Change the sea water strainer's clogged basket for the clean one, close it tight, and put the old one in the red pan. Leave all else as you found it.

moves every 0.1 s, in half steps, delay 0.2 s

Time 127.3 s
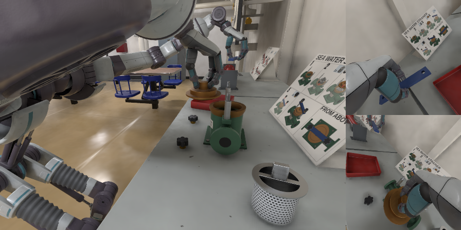C522 R520530399500600501597500524021t521536653i530578654m506578654e481487277 L590519514500600501415500553022t521464653i529421654m505421654e471517542

R467596507e519544505
R478600503e519552505
R484590500e516550505
R490574500e512542502
R492556501500500500500e510532503
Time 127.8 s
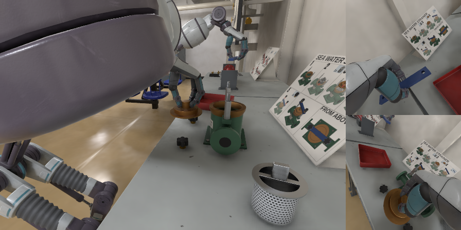C522 R510552402499600501597500524021t521536653i530578654m506578654e485498278 L590519513500600501415500553022t521464653i529421654m505421654e471517542

R496542499e506524502
R500528500e504516501 Le501500498
R501520498e503510500 Le500494500
R500516500t504529490i499481493m501490496e502506501
Rt501510498i500493499m500496499
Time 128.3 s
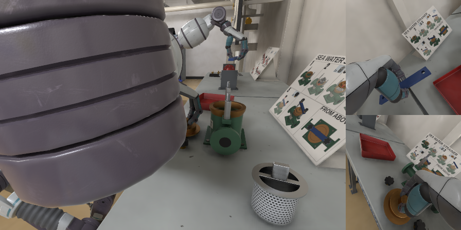C522 R509566402499600501597501524021t521536653i530578654m506578654e487504279 L590519514500600500415500553022t521464653i529421654m505421654e471517542

Rt500499500i500501500m500501500
R498504499
Rm500501500
Rt500499500i500501500
R498500499t500497500i500503500m500503500
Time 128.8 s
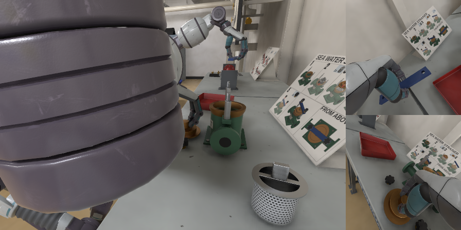C522 R509567402499600501597500524025t521534653i530579654m505580655e487504279 L589519514500600501415500553022t521464653i529421654m505421654e470516542

R498486499t500494500i500507500m501507500
R500466497500502500500t500490500i499512500m501511500
R502442497500508500500i500509500m500509500
R507428498500514500500t500502500i499500500m500499500
R512414497500520500500t501513499i500491499m500493499
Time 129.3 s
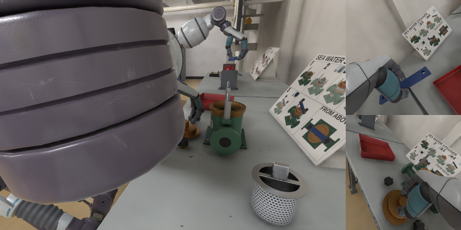C522 R509561401499600501598500521045t521525653i530591655m506591655e486501279 L590519513500600501415500553022t521464653i529421654m505421654e470516542

R522408495500522500500t500503500i500499500m500499500e492438517
R539416490498524499500t500502500i500499500m500499500
R557432487497524500500t500501500i500499500m500499500
R579454481499524502500t501516496i500489498m500493498
R596474477500524500500t500499500i500500501m500499500
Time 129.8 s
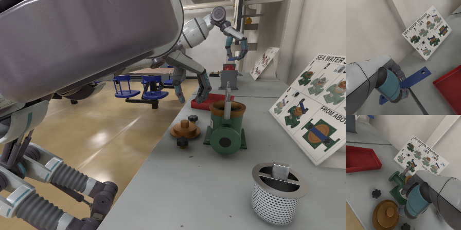C522 R518540399499600501600500502034t521532653i530586654m506586654e485488282 L589519514500600501415500553022t521464653i529421654m505421654e470517542

R595488474500524500500t500500501i500500501m500499500
R584494475500524497500t499492502i500504501m500502501e506496512
R565496480500524497500t500496501
R548500485500522497500
R534504489500516497500
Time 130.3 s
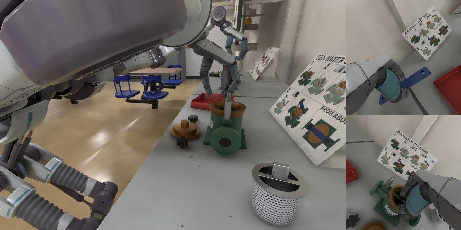C522 R540536393499600501598502480031t521533653i530584655m506584654e486488285 L590519513500600501415500553022t521464653i529421654m505421654e471517542

R526510493498510499500
R514506496
R504502498
hold
hold
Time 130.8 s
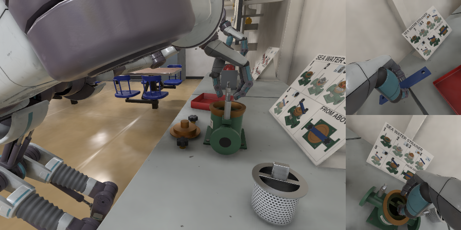C522 R546537392499600501596501472032t521532653i530584655m506584654e488488287 L590519514500600501415500553022t521464653i529421654m505421654e471517542

hold
R499518502
R499534502500498500500
R499542502500496500500
R500534500
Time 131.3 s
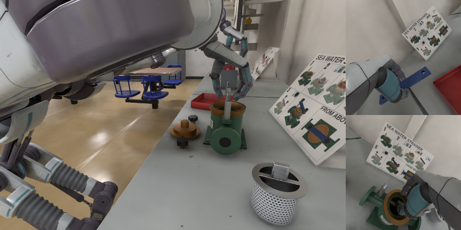C522 R546541392499600501596501472032t521532653i530584655m506584654e488490287 L589519514500600501415500553022t521464653i529421654m505421654e470517542

R497526500501498498500
R497518500
R498510499
hold
hold
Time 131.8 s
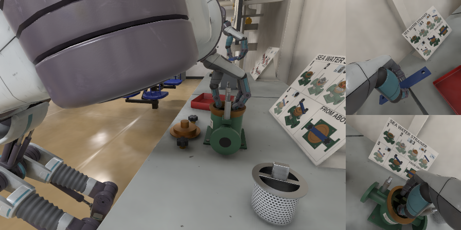C522 R546547392500600501597500474032t521532653i530584655m506584654e489493286 L589519514500600501415500553022t521464653i529421654m505421654e470517542

Rt500504500i500496500m500497500
Rt500506500i500495500m500495500
Rt500506500i500495500
Rt500505500i500495500m500495500
Rt500504500i500495500m500495500
Rt500504500i500494500m500495500 Lt501481495i501512497
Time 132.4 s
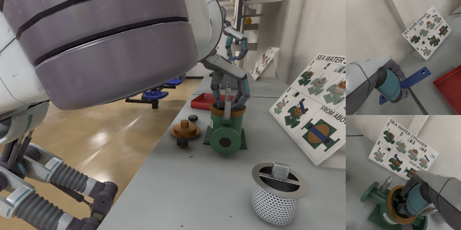C522 R546547392500600501597500474022t522538653i530579655m506580654e489493286 L589519514500600501415500553022t521464653i529421654m505421654e471517542

Rt500505500i500494500m500495500
Rt500505500i500494500m500495500
Rt500505500i500499500m500495500
Rt500505500m499500500
Rt500505498i500494498m500499499
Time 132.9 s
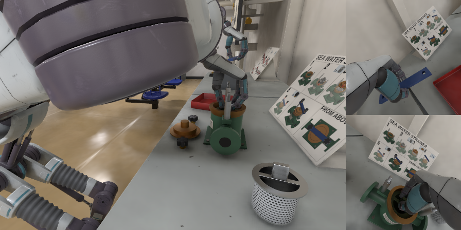C522 R546547392500600501597500474008t522544654i530572655m506572655e489493286 L589519514500600501415500553023t521464653i530421654m505421654e471517542

Rt501510496i500490497m500497498
Rt501514494i500487495m501494497
Rt501515495i499489496
hold
hold
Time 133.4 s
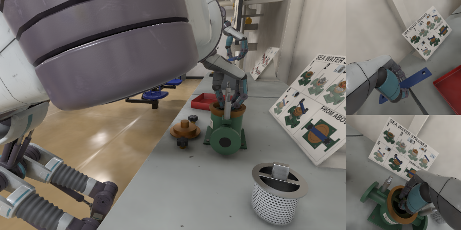C522 R546547392500600501597500474005t522545653i530570654m506571654e489494286 L590519514500600501415500553023t521464653i530421654m505421654e471517542

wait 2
R498496499
R498492499
R500486500
R500480500
R498472499
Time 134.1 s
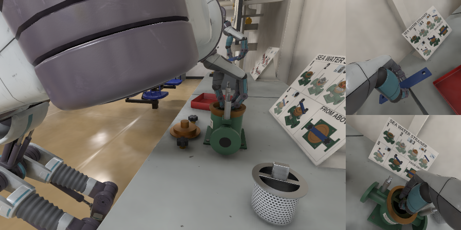C522 R546546392500600501597500474005t521545653i529570655m506571654e489493286 L590519514500600501415500553023t521464653i530421654m505421654e471517542

R498462499
R498452499
R500442500e491464505
R500436500e489460507
R499428502e491464508 Lt502480494
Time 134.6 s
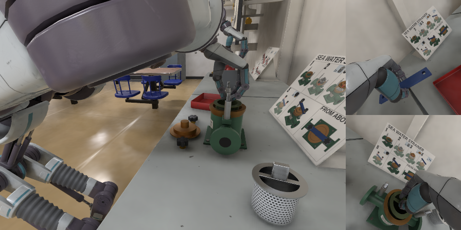C522 R546536392500600501597500474005t521545653i529570655m506571654e488488287 L590519513500600501415500553023t521464653i530421654m505421654e471517542

R497432500
R500436497
R500446497
R500450500
R499462502
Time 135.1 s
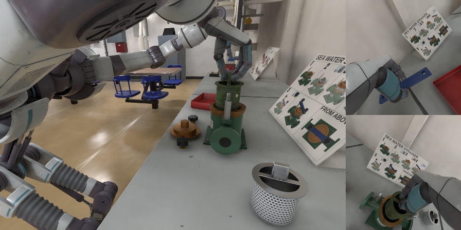C522 R546519392500600501597501474005t521545653i529570655m506571654e485480288 L589519513500600501415500553023t521464653i530421654m505421654e470517542

R497480500
hold
hold
hold
Rt503515495m500496499
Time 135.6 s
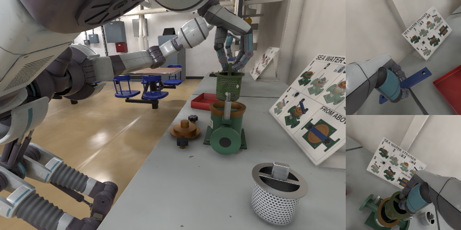C522 R546515392500600501597500474005t521545653i529570655m506571654e485478289 L590519514500600501415500553023t521464653i530421654m505421654e470517542

hold
R497496500
hold
hold
R498498499
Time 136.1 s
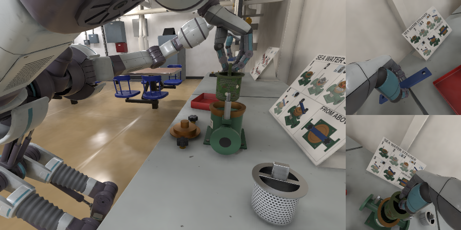C522 R546515392500600501597500474005t522545653i529570655m506571654e485478289 L589519514500600501415500553023t521464653i530421654m505421654e470517542

hold
R496498499
R481498508500498500500
R462498518500496500500
R443500529500496500500
R432502537500496500500
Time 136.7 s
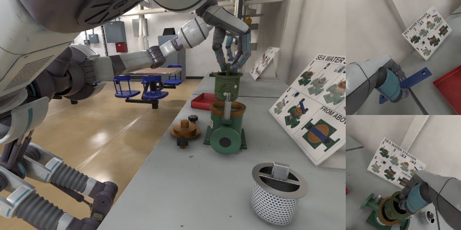C522 R542515394500600501597501475005t522545653i529570655m506571654e485478289 L590519513500600501415500553023t521464653i530421654m505421654e471517542

R427502547499494502500e504480527
R431502555499494502500e508478537
R454502563499494502500e514478552
R484504572 Lt503480494
R511508586500496500500
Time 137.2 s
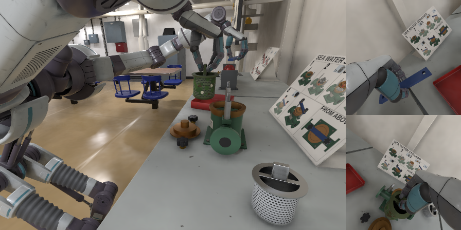C522 R526516406500600501598500480005t522545653i529570655m506571654e487474297 L589519513500600501415500553023t521464653i530421654m505421654e471517542

R525516597500494500500
R531522599502494501500
R531526596502496501500
R530526593501496498500
R533528593501494498500
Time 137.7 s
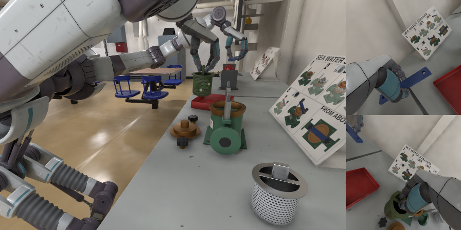C522 R532521430498600500599502484005t522545653i529570655m506571654e495475319 L590519514500600501415500553023t522464653i531421654m505421654e471517542

R535528594501494498500
R536528596501494498500
R535526597
R533526593502496497500
R531524586502494497500
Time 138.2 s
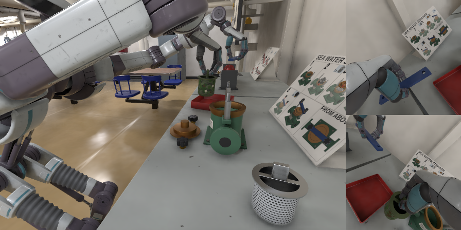C522 R541529455498600500599502488005t522545653i529570655m506571654e500479343 L590519514500600501415500553023t522464653i531421654m505421654e471517542

R528518577
R522516562502496497500
R518514548501494498500
R515512532
R511510524
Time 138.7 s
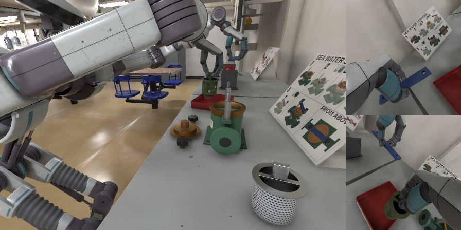C522 R548535474498600500600502492005t522545653i529570655m506571655e500484361 L589519514500600501415500553023t522464653i531421654m505421654e470517542

R506506512
Rt502515495m500495497
R498498499501498498500
hold
R498496499501500498500
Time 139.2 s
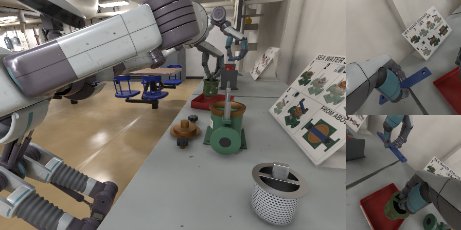C522 R549537478499600501600501494005t522545653i529570655m506571654e500486365 L589519514500600501415500553023t522464653i531421654m505421654e470517542

hold
hold
R498516499
R500534497
R500550497
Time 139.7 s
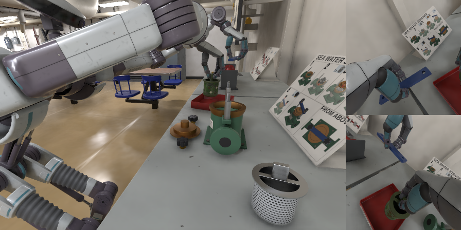C522 R549537478500600501600500494005t522545653i529570655m506571654e500486364 L589519514500600501415500553023t522464653i531421654m505421654e470517542

R501550498
R500542500
R500530500
R497520500
R497514500t501511497i500492498m500497499
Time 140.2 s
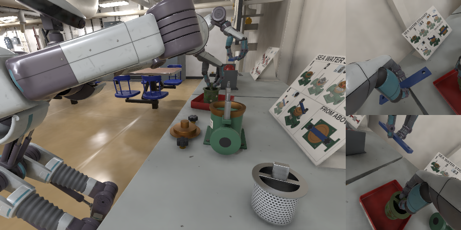C522 R550549477499600501600501494005t522545653i529570655m506571654e502492364 L590519514500600501415500553023t522464653i531421654m505421654e470517542

Rt500504499i500497499m500499499
R498500499t500499500i500501500m500501500
hold
Ri500501500m500501500
Rt500500499i500501500m500501500
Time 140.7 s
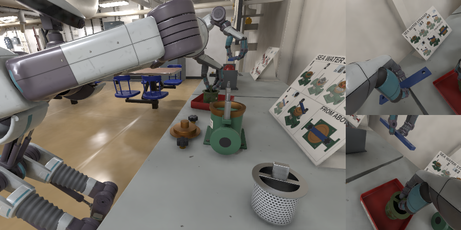C522 R549551477500600501600500494008t521543653i529572655m506572654e502493364 L589519514500600501415500553023t522464653i531421654m505421654e470517542

R500496500t500498500i500503500m500503500
R498476499t500493500i500507500m500507500
R499454494500502500500t500497500i500502500m500502500
R498440473500512500500t500497500i500504500m500504501
R498440448500524500500t500495500i500505500m500506501
R500444420500532500500t500492500i500509500m500509500
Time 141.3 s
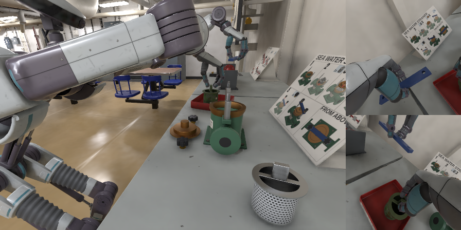C522 R549543475500600501600501490018t521538653i529577655m506577654e501489363 L589519514500600501415500553023t522464653i531421654m505421654e471517542

R499450402499534502500t500494500m500506500
R498456393499534502500
R499458392497534500500
R499460392497534500500
R499458389499534502500
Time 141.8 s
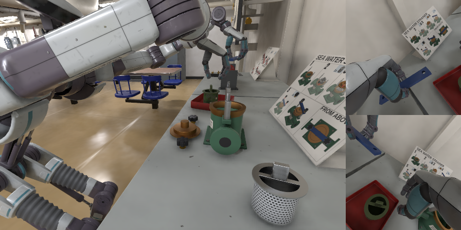C522 R549531451500600502592500462034t521531653i529585655m506585654e500480348 L590519513500600501415500553023t522464653i531421654m505421654e471517542

R499464386499534502500e485470429
R500472385498534503500e471446433
R500482385498534503500e471452433
R500488382499536502500e478474428
R501496380499534502500e480488425
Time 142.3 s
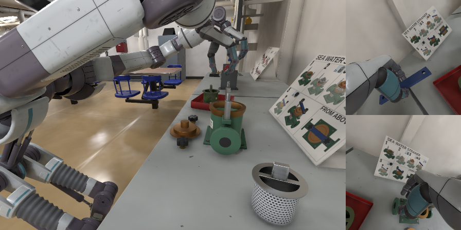C522 R549523425500600502579501438034t521531653i529585655m506585655e495470329 L590519513500600501415500553023t522464653i531421654m505421654e471517542

R503498377497534500500e468470431
R502500379497534500500e465470431
R498500381499534502500e471486431
R497502385499534502500e477500433
R498502383499536502500e478506434
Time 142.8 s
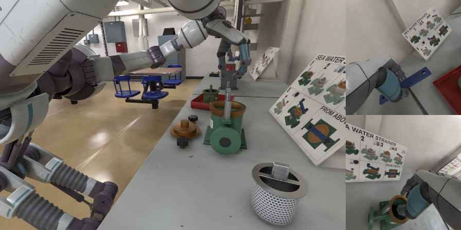C522 R550522395501600501557500418034t521531653i529585655m506585655e488466309 L590519513500600500415500553023t522464653i531421654m505421654e471517542

R500502385499534502500e476506434
R500504382499534502500
R498506381499534502500e472508436
R500510382499534502500e468502441 Lt501480494m501507498
R502522386499534502500e468502447
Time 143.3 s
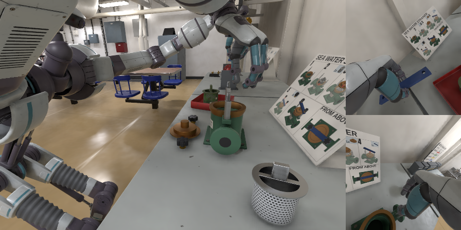C522 R549523362501600502526501403034t521531653i529585655m506585655e481468291 L589519514500600501415500553023t522464653i531421654m505421654e470517542

R502532389497534500500e473508450
R501540390497534500500e474516449
R499544392499534502500e476518453
R497542398499534502500e478520457
R497536408500534500500e480516464
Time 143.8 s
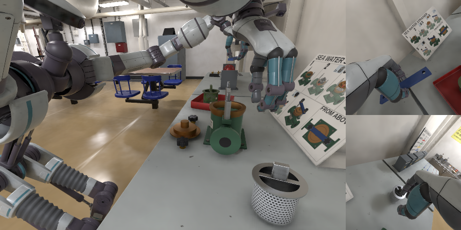C522 R549530335501600501499501400034t521531653i529585655m506585655e473470277 L589519514500600501415500553023t522464653i531421654m506420655e470517542

R497530426498534499500e486506479
R500526446497534500500e492500491
R500524464499532502500e503502502
R501524480499530502500e508504506
R500516490500520500500e509504507
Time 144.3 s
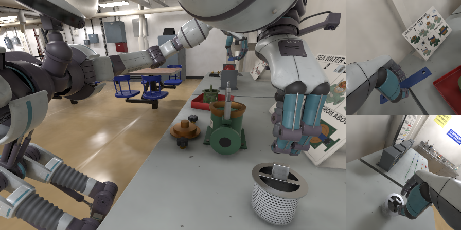C522 R549539315501600501468501405034t521531653i529585655m506585655e470473272 L589519513500600501415500553023t522464653i531421654m506420655e470517542

Re503498505
hold
hold
R501518498
R504538498
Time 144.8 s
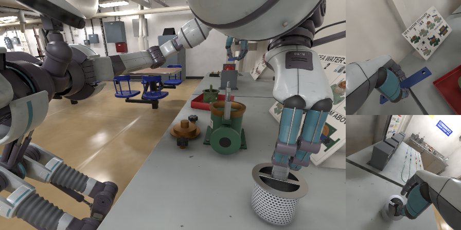C522 R549542313501600501457501410034t521531653i529585655m506585655e471473273 L589519514500600501415500553023t522464653i531421654m506420655e471517542

R504546498
R502536501
R499526502
R499518502
R500510500
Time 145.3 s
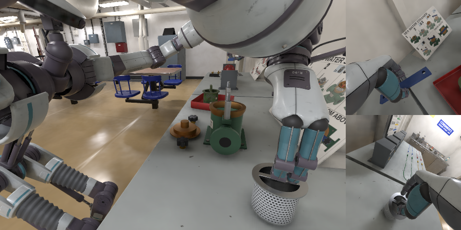C522 R550550313500600501458501409034t521531653i529585655m506585655e473477272 L590519513500600501415500553023t522464653i531421654m506420655e471517542

hold
hold
R498498499500502500500t500504500i500496500m500496500
Rt500505500i500494500m500495500
Rt500505500i500494500m500495500
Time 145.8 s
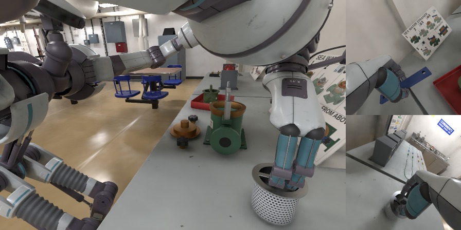C522 R550552314501600501457501410032t521532653i529585655m506584655e473478272 L589519514500600501415500553023t522464653i531421654m506420655e471517542

Rt500504500i500494500m500495500
Rt500504500i500494500m500495500
Ri500494500m500495500
Rt500504500i500494500m500495500
Rt500504500i501494500m500495500
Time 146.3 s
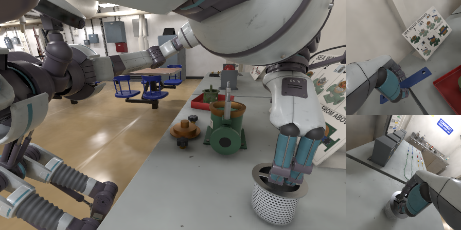C522 R550552313500600500457501410015t522539653i529574655m506575655e473478272 L589519514500600501415500553023t522464653i531421654m506420655e471517542

Rt500504500i501493500m500495500
Rt500504500i500499499m500494500
Rt500501500i500497499m500499500
Rt500506498i499494498m500499499
Rt501511496i499491497m500497497
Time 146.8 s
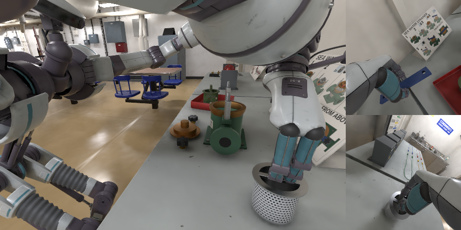C522 R550552313500600500457501410008t522542654i530570655m506570655e473478272 L589519514500600501415500553023t522464653i531421654m506420655e471517542

Rt501514495i499489496m500495497 Lt503480494i499512496
hold
Rt502514496
hold
hold
